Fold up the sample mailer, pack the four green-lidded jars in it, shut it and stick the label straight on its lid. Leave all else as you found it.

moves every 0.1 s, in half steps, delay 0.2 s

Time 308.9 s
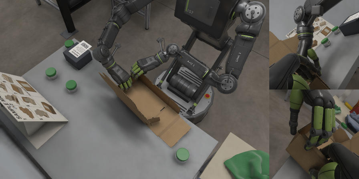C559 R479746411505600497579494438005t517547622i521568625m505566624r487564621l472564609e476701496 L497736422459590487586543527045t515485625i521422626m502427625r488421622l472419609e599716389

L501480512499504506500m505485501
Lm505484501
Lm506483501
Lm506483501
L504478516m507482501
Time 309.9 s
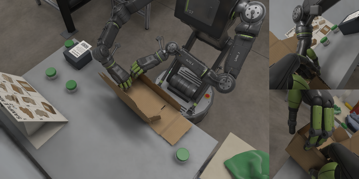C559 R479746411506600498579494439004t519547622i521568625m505565624r488563621l472564609e476701496 L498736424461591486587541528049t515485625i521419625m502422625r488421622l472419609e599717390

L508468523m510487500
L506466523i497520496
L506466523m511490500
L509482507i501498501m500505500
Rt501529482m500493498r500498500 L506490503i502486503m494512500
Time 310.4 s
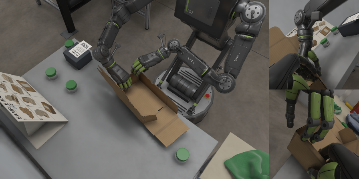C559 R478747411505600497579495438003t520548621i520568625m504565623r488561620l472564609e477701495 L500731427459590487586543527048t515485625i518436622m510408626r488421622l472419609e598717390

Li503485503m493512500
hold
Rr500497499
L502500498m499501499
L500502484500512500500
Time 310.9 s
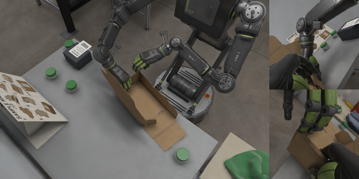C559 R478747411504600497578495438003t520549621i520568625m504565624r488561621l472564609e477701495 L501730428458590487586544525048t515485625i521423625m504420626r488421622l472419609e599716390

L499504468500524500500
L500508464502524500500
L501514472502518502500e529476469
L500510484500510502500
L502502496
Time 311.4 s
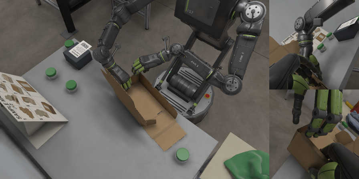C559 R478747411504600497578495438003t520549621i520568625m504565624r488560620l472564609e477701495 L500732422457590494589544513048t515485625i521422625m504421625r488421622l472419609e606711382

hold
hold
hold
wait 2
R504496502 L500500504
hold
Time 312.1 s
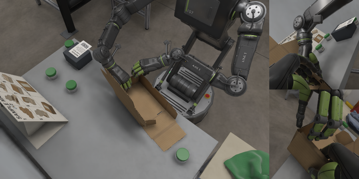C559 R478747411504600497578495438002t520549621i520568625m504565624r488560620l472564609e476701495 L500733421456590495589544510048t515485625i521422625m504421625r488421622l472419609e606710382

Rt502528482m501492497 L502498502
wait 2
L502500500
L502502500
L502508500
L502514500
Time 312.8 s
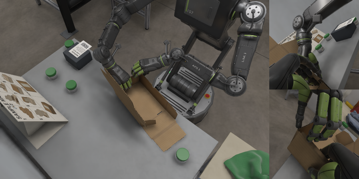C559 R479747411504600497578495438002t521549621i520568625m504564624r488560620l472564609e476701496 L500734421456590495589544510048t515485625i521422625m504421625r488421622l472419609e606711382

L502518500
L504520500
L504524500m500501501
L504530500
L504536498m501503503
